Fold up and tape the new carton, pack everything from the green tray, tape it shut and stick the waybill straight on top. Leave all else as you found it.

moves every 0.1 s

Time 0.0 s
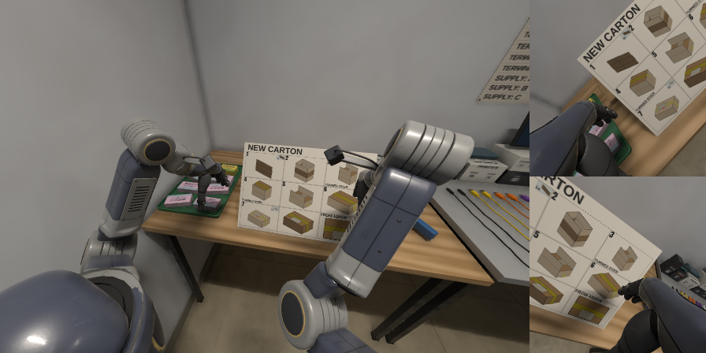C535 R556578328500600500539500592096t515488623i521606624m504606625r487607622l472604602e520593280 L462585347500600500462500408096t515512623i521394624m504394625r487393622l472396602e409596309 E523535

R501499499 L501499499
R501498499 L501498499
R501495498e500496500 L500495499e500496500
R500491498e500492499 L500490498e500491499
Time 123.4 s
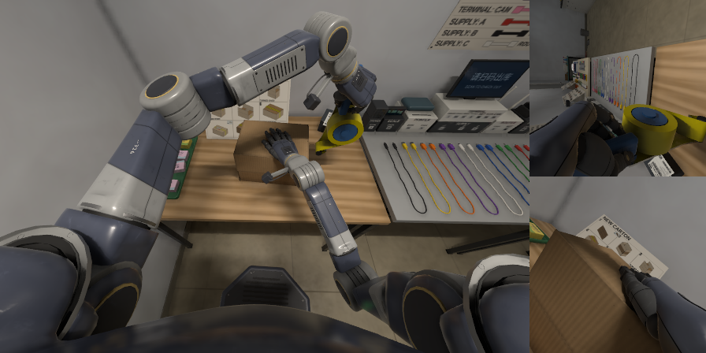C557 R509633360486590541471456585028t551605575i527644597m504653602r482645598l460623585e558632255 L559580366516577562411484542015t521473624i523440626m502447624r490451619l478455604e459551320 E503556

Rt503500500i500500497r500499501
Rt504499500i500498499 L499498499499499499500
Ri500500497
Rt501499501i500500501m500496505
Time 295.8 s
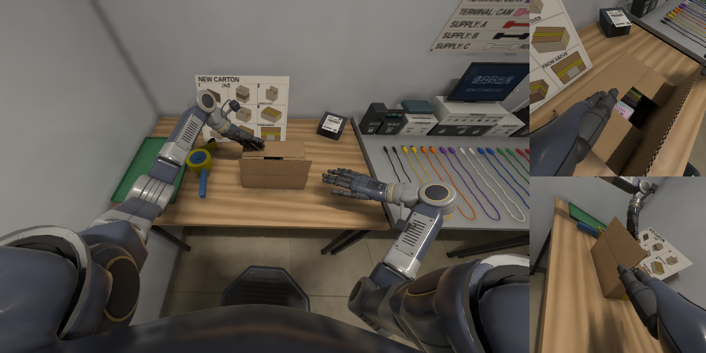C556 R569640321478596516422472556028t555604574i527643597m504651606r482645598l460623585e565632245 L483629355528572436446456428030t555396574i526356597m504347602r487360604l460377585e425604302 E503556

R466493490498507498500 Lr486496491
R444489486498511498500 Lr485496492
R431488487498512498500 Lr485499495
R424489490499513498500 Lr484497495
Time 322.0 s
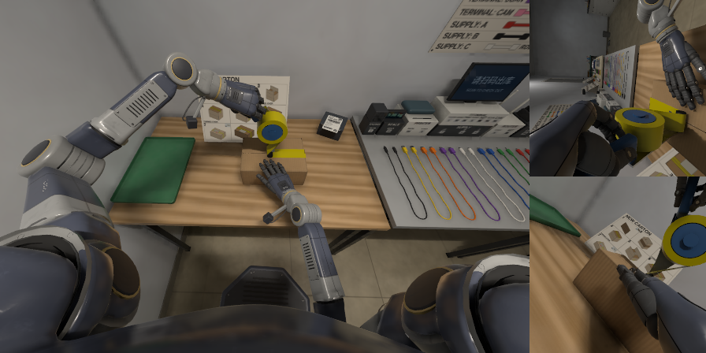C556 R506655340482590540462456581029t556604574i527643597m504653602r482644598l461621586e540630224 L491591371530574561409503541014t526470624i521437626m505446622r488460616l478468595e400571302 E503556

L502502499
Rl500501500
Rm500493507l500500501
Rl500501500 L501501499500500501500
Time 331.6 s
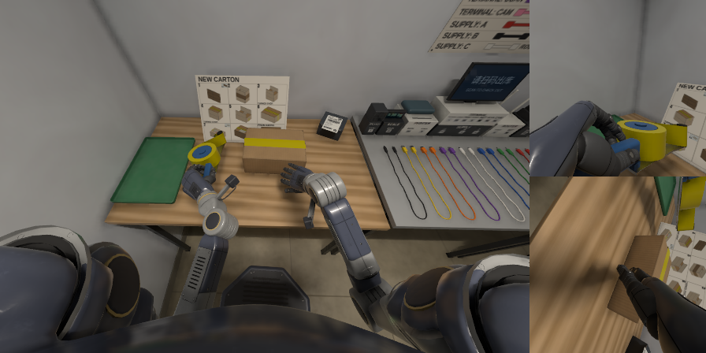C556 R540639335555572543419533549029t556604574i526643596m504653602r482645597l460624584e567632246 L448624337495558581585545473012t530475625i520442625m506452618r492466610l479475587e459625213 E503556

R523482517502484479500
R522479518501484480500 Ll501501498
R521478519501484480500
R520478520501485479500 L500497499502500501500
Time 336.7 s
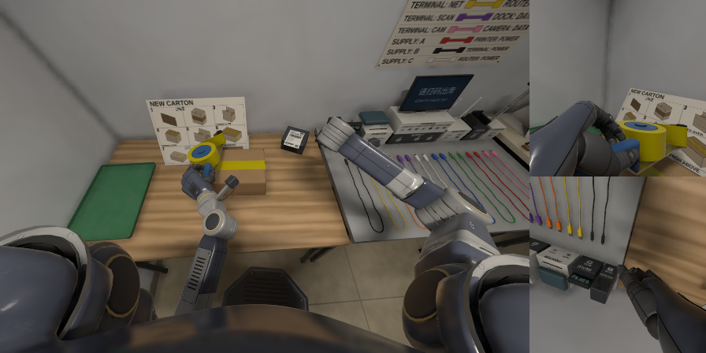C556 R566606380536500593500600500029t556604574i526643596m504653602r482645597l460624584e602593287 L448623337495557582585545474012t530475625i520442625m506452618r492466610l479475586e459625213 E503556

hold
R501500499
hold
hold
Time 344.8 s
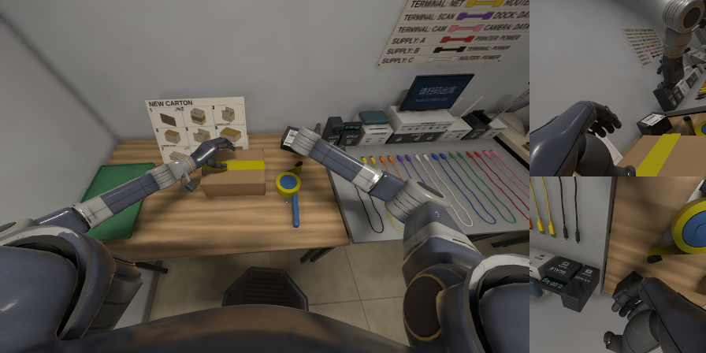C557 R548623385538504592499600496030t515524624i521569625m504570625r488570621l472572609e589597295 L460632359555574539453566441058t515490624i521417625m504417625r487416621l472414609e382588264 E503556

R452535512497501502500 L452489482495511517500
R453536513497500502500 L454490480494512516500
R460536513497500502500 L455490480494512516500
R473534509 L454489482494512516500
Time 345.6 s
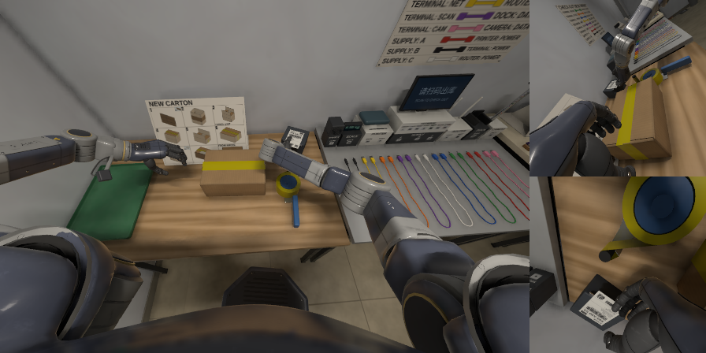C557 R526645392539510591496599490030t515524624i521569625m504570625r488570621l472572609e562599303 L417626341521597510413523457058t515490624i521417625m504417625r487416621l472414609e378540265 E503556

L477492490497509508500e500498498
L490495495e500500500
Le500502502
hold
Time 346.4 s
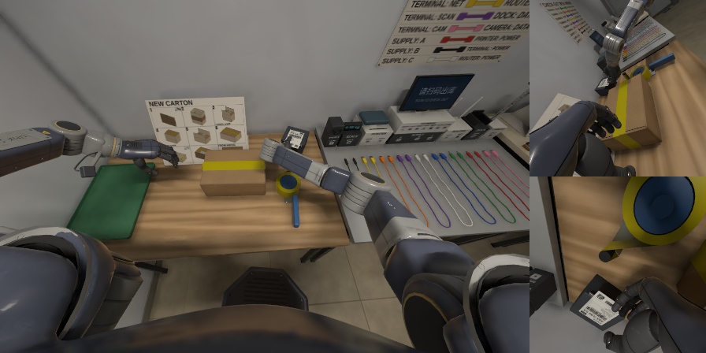C557 R526645392539511591496599490030t515524624i521569625m504570625r488570621l472572609e563599303 L413625340516599507409517462058t515490624i521417625m504417625r487416621l472414609e378539264 E503556

hold
hold
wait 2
Lt510494501i500493500m500498501
Lt538475496i501476496m500483502r500492501l499498499
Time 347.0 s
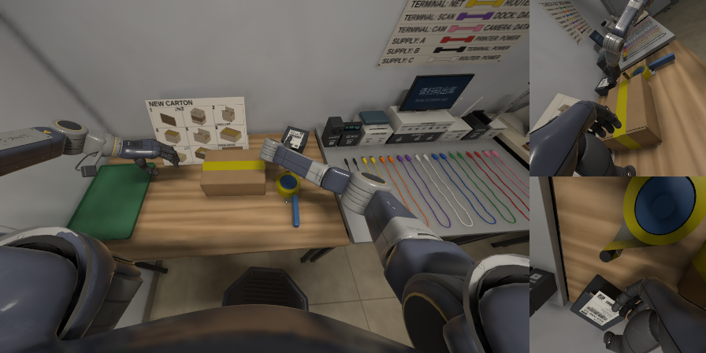C557 R527645392539511591496599490030t515524624i521569625m504570625r488570621l472572609e563599303 L413624340516599507409517462058t517489625i521416625m504416625r487416621l472414609e379538264 E503556

Lt554451481i503459486m500457496r499475499l496490497
Lt544433463i505451475m500441482r497455489l492479491
Lt507429454i504467480m500455480r496451478l491473484
Lt487450465i502485489r497470483l492475481
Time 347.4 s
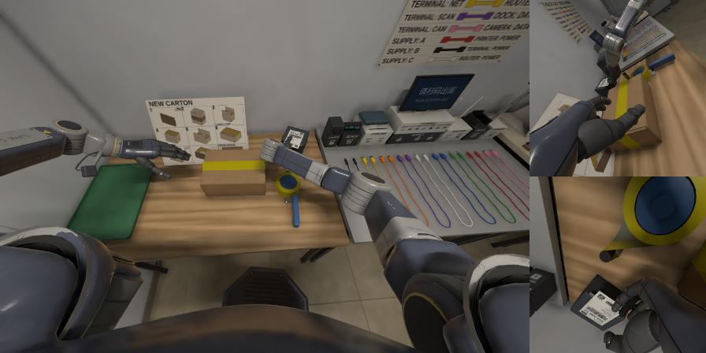C557 R527645392539511591496599490030t515524624i521569625m504570625r488570621l472572609e563599303 L413624340516599507409517462045t575422591i526364605m504358613r484373613l465394601e379538264 E503556

Lt482475484i501493492m500490491r499488490
Lt490493497m500494494r499493493l498493493
Lt495498500m500495495l499497496
R503505500 L501503498t499500500
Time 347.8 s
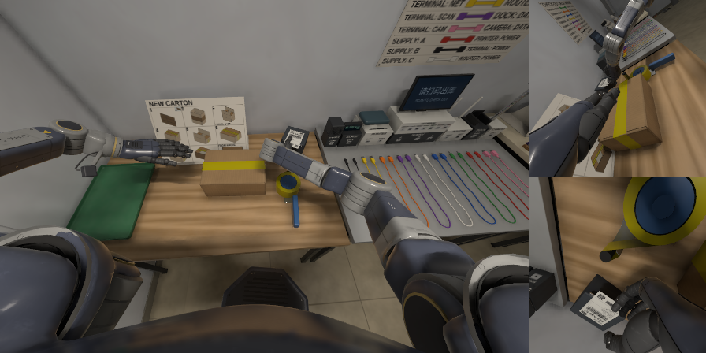C557 R527645392539511591496599490030t515524624i521569625m504570625r488570621l472572609e563599303 L413624340516599507409517462029t557397575i526357597m504348603r483356599l460379587e379538264 E503556

R506513501500499500500 L501508498t499499499
R505519502 L501512498l500499499
R504522503 L501515499
R503521502 L501518499t499500500
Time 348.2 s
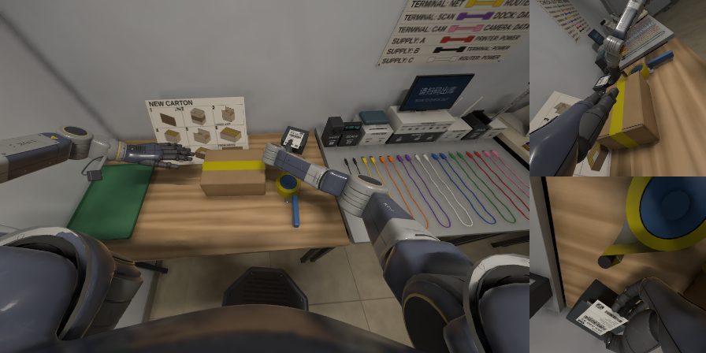C557 R528653394538510592496599490030t515524624i521569625m504570625r488570621l472572609e561601302 L413630339516599507409517462029t556396574i527357597m504347602r482355598l460377585e378542265 E503556

R502518501 L501520499t500500501
R503512503 L501518498
R504506506 L500517498
R506502509 L500514498
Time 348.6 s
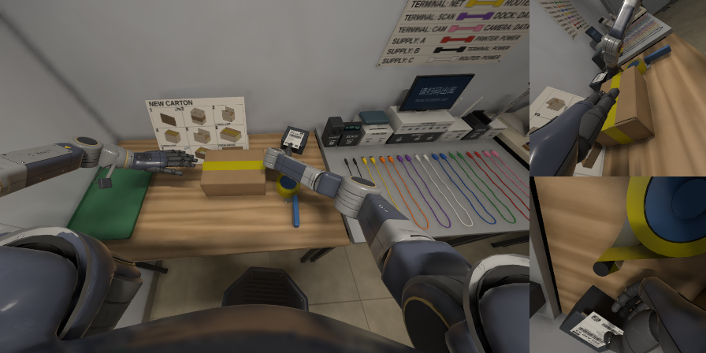C557 R529659396538510592496599490030t515524624i521569625m504570625r488570621l472572609e558602301 L413638339516598507409517462030t557397575i527357597m504347602r482355598l460377585e377548266 E503556

R506500511 L501511498
R506499510 L501506499
R505499507 L501502499
R503499504 Lt498499500
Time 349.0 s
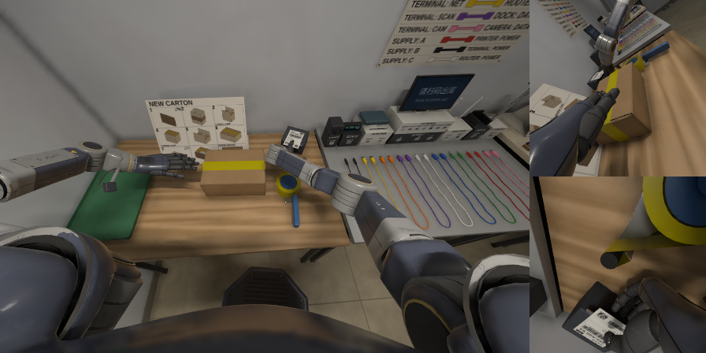C557 R532659400538511592496599490030t515524624i521569625m504570625r488570621l472572609e556600303 L413642339516599507409517462030t557397575i527357597m504347602r482355598l460377585e377550267 E503556

hold
Lt499499500
hold
Lt501500500
hold
L500499499
hold
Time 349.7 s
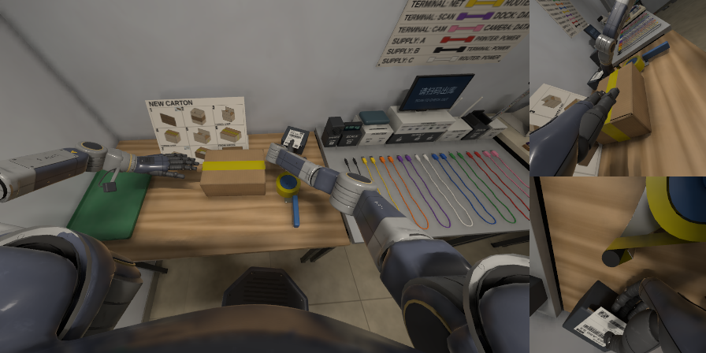C557 R532659401538511592496599490030t515524624i521569625m504570625r488570621l472572609e555600303 L413642339516599507409517462029t557397574i527357597m504347602r482355598l460377585e377550267 E503556

Lt498499500
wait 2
Rt500505500i500495500m500495500r500495500l500495500 Lt501500500
hold
Rt500505500i500495500m500495500r500495500l500495500
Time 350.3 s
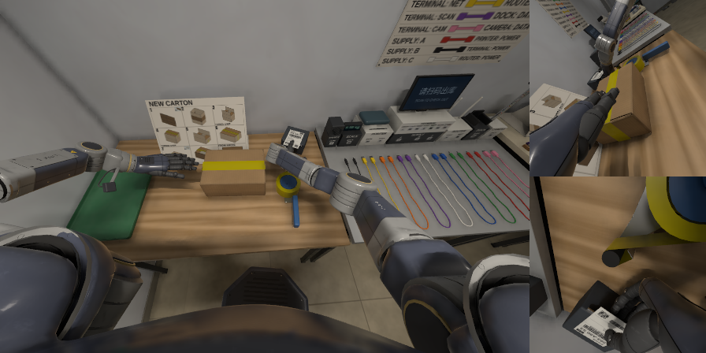C557 R532659401538511592496599490022t515528624i521565625m504565625r488565621l472568609e555600303 L413642339516599507409517462029t557397574i527357597m504347602r482355598l460377585e377550267 E503556

Rt500505500i500495500m500495500r500495500l500495500 Lt499500500
Ri500495500m500495500r500495500l500495500 Lt498499500
Rt500504500i500495500m500495500r500495500l500495500
Rt500504500i500494500m500495500r500495500l500495500 Lt500499500
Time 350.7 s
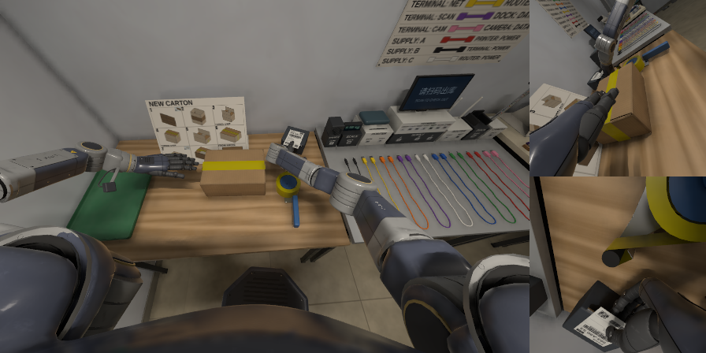C557 R532659401538511592496599490011t515533624i521559626m504560625r488560622l472562609e555600303 L413642339516599507409517462029t556396574i527357597m504347602r482355598l460377585e377550267 E503556

Rt500504500i500495500m500495500r500495500l500495500 Lt499500500
Rt500505500i500494500m500495500r500495500l500495500 Lt501500500
Rt500505500i500494500m500495500r500495500l500495500
Rt500505500m500495500r500495500l501495500 Lt502501500
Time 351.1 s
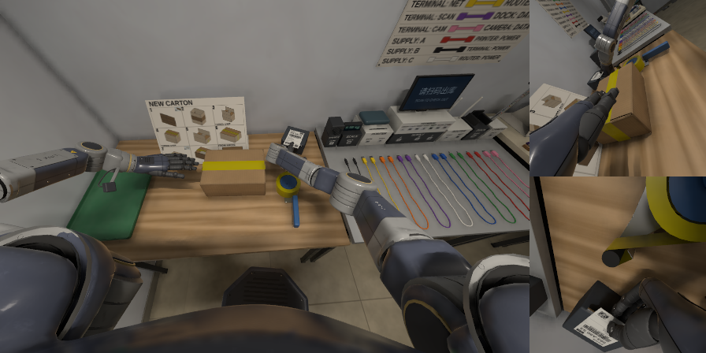C557 R532659401538511592496599490000t515538625i521553626m504553625r488554622l472556609e555600303 L413642339516599507409517462029t556396574i527357597m504347602r482355598l460377585e377550267 E503556

Rt500505500 Lt501500500
Rt500505498i500496498m500499499r500494500l500494500 Lt499500500
Rt502520491i499488495m500496497
Rt504533481i498480490m501491494
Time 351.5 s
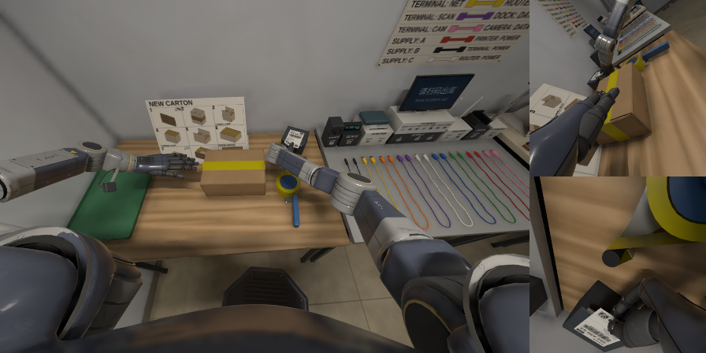C557 R532659401538511592496599490000t515541624i521552626m504552625r488548622l472549609e555600303 L413642339516599507409517462030t557397574i527357597m504347602r482355598l460377585e377550267 E503556

Rt505538477i497477488m501489494
R500499497501500500500t505536479i497476488
R499498495502500500500
R498496491502500499500t505534480 Lt502500500
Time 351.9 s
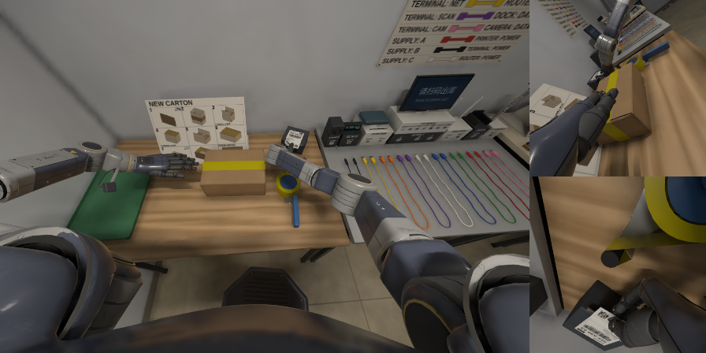C557 R531659400538509592496600492000t516543623i522551626m506552625r488547622l472549609e556600302 L413642339516599507409517462029t555396574i527357597m504347602r482355598l460377585e377550267 E503556

R496491486503500498500m499488493 Lt501500500
R495485484505500498500
R494478484506500498500e512499499 Lt499500500
R495471486505500498500 Lt500500501
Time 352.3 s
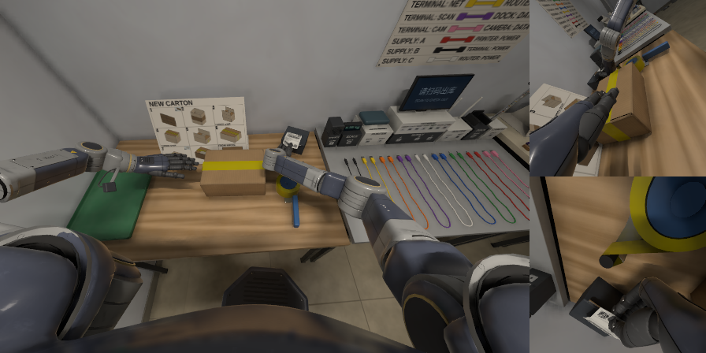C557 R528651394538501593499600499000t516543623i521552626m501552624r488547622l472549609e561602301 L413642339516599507409517462029t556396574i527357597m504347602r482355598l460377585e377551267 E503556

R497467490 Lt499500500
R499472493
R500485496501501500500
Ri497475487
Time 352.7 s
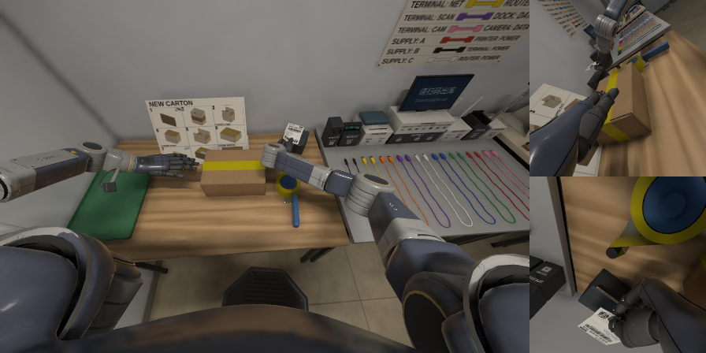C557 R528642391539500592500600500000t516543623i521552626m501552624r488547622l472549609e565600302 L412642339516599507409517462029t556396574i527357597m504347602r482355598l460377585e377551267 E503556

R501499499
Lt501500500
R501497499502498499500
R500493500507493498500 L501498499t501500500
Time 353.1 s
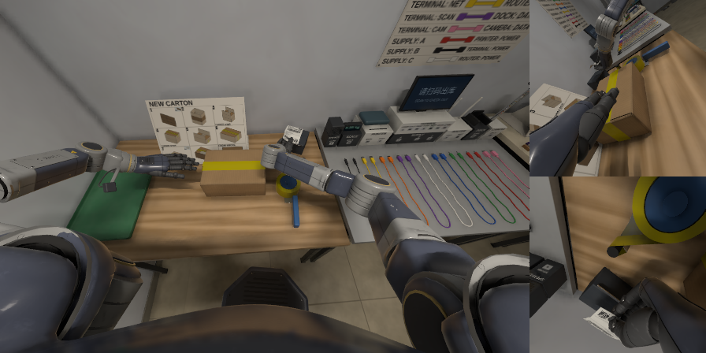C557 R528641392536497593501600503000t515543623i521552626m501552624r488547622l472549609e566600302 L413642339516599507409517462029t557396574i527357597m504347602r482355598l460377585e377551267 E503556

R498490500512488498500 Lt499500500
R495486500515483497500 Lt501500500
R491484499516479496500 Lt500501500
R488484497515476496500 Lt499500500
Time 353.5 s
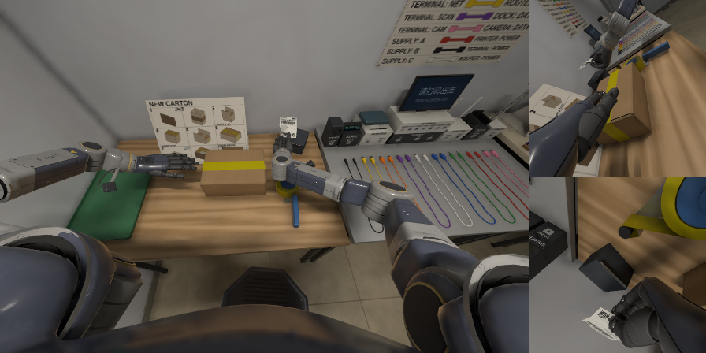C557 R523634392509474596502597525000t515543623i521552626m501552624r488547622l472549609e575602298 L412642339516599507409517462029t556397574i527357597m504347602r482355598l460377585e377551267 E503556

R486486494513475496500 Lt499500500
R485488492511474496500t504534480i497474486m504488493
R483491491508473496500
R481494488505472496500
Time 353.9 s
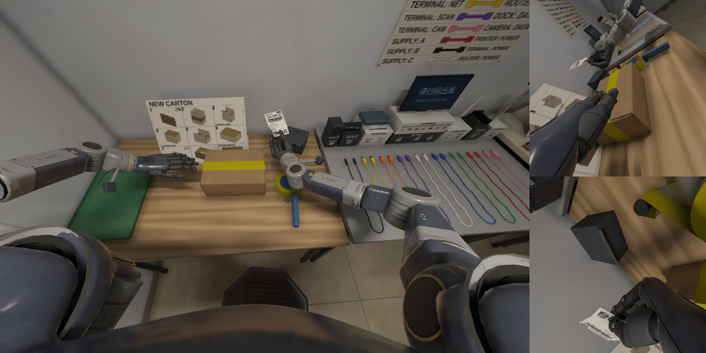C557 R514629389470462587494592538000t516543623i522552626m506552625r488547622l472549609e587600293 L412642339516599507409517462029t555396574i527357597m504347602r482355598l460377585e377551267 E503556

R480495486503472495500m500489494
R480497484500472494500
R480499483498473493500
R479499483496474492500
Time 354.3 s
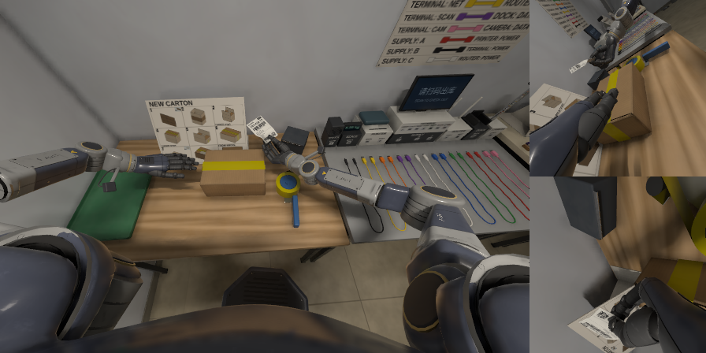C557 R503629381434467567487593533000t516543623i522552626m507552625r488547622l472549609e595596291 L412642339516599507409517462029t555396574i527357597m504347602r482355598l460377585e377551267 E503556

R478499483493474490500
R477499481492475489500
R476498480491477488500
R477495479490478486500
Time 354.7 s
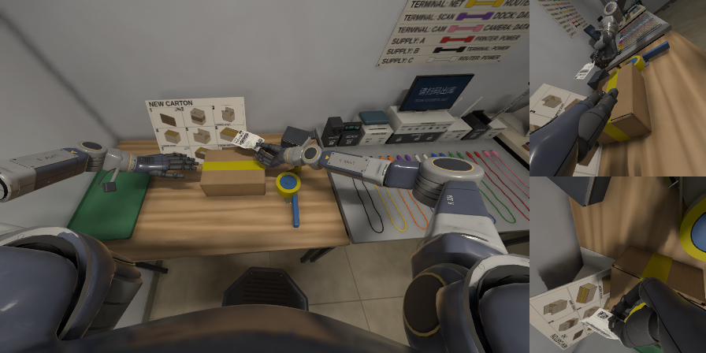C557 R492629371409488541495598517000t516543623i522552626m507552625r488547622l472549609e595581299 L412642339516599507409517462029t555396574i527357597m504347602r482355598l460377585e377551267 E503556

R479492479490479484500
R478492477490481482500
R477494477491483480500
R477499478494484478500t504533481
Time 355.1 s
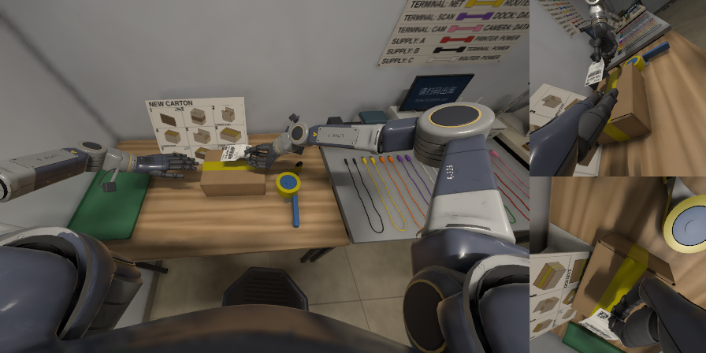C557 R482628361403520514521598505000t516543623i522552626m507552625r488547622l472549609e583557310 L412642339516599507409517462029t555396574i527357597m504347602r482355598l460377585e377551267 E503556

R479505481496487479500
R483512487499491482500
R488514492500494487500
R495508496500497494500
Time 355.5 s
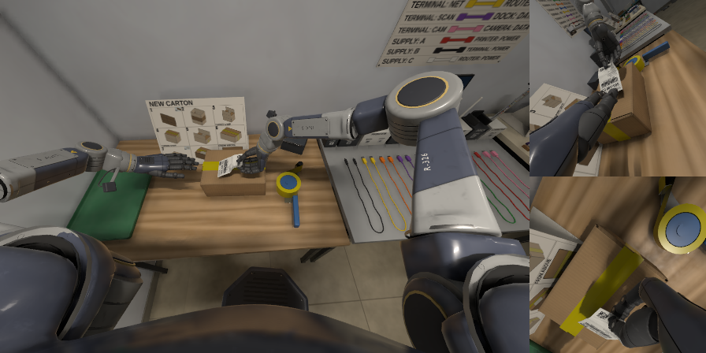C557 R475634355410543501543590507000t516543623i522552626m507552625r488547622l472549609e566548314 L413642339516599507409517462029t555396574i527357597m504347602r482355598l460377585e377550267 E503556

hold
hold
R501499498
hold
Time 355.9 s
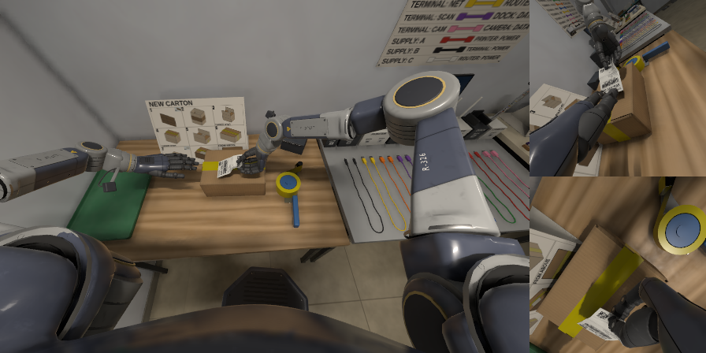C557 R475634355410543501543590507000t516543623i522552626m507552625r488547622l472549609e565548314 L412642339516599507409517462029t555396574i527357597m504347602r482355598l460377585e377550267 E503556

hold
R500500498
hold
Rt505533481m498488493
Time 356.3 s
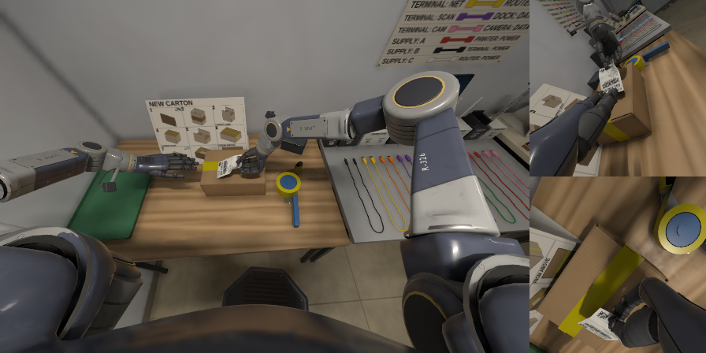C557 R475634355410543501543590507000t516543623i522552626m507552625r488547622l472549609e565548314 L413642339516599507409517462029t555396574i527357597m504347602r482355598l460377585e377551267 E503556

hold
hold
R501501497499500499500 L515500500
R501503496498501497500 L529502502
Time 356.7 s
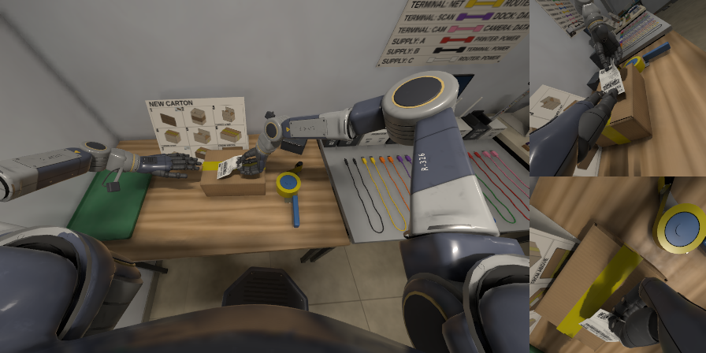C557 R475635355410544501544590506000t516543623i521552626m502552625r488547622l472549609e564548314 L417642340516598507409517462029t555396574i527357597m504347602r482355598l460377585e377550268 E503556

R501504496498501497500 L532504502500501500500
R501503496498501498500 L528507500
R501502496 L523509499
R501501497499501499500 L520510499
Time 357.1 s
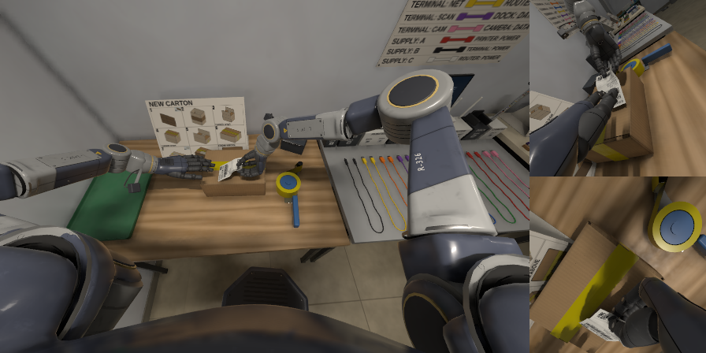C557 R475637353412547501547588503000t516543623i521552626m502552625r488547622l472549609e562547314 L428646340516599506409517462029t555396574i527357597m504347602r482355598l460377585e378552272 E503556

R500501498500500497500i497473485 L517512500
R499503498500500496500 L514514500
R502508499 L510518500
R506511500 L507522499
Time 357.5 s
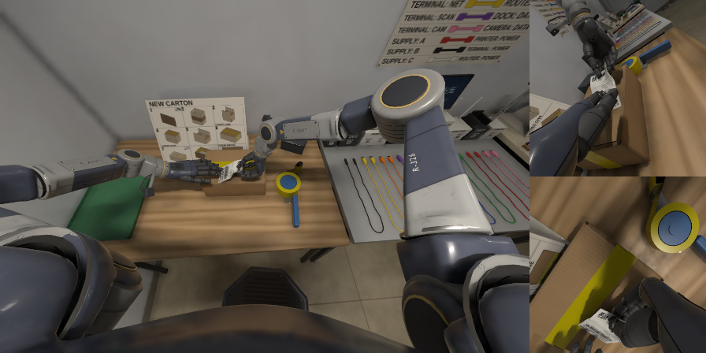C557 R476640353414550501550586503000t515543623i521552626m502552625r488547622l472549609e560547315 L433654341516598506409517462029t555396574i527357597m504347602r482355598l460377585e380557275 E503556

R507510499 L506521500
R505507498t505532482m503488493 L505518500
L503513499
L501508498
